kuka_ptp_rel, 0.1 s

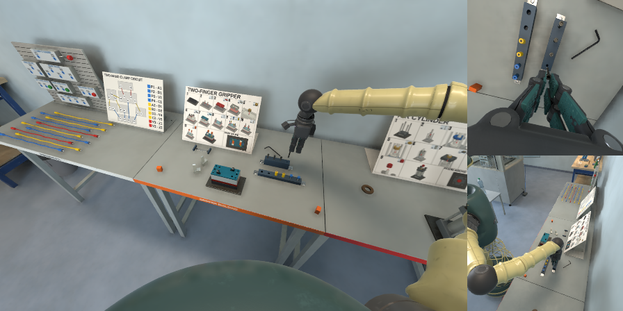R joints 118 57 51 108 99 71 -23, 705 -354 141, 0 -1 -100, 92 -39 1, 9. Torso joints 704. Base. Head -6 45. Camera 131 -10 705, 70 -7 -71, -11 -99 0

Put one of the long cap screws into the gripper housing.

PTP_REL {A1 0.78, A2 -0.48, A3 0.24, A4 0.68, A5 0.57, A6 0.43, A7 -0.02}
GRIP(0.5)
SET_torso({t1 -1.4})
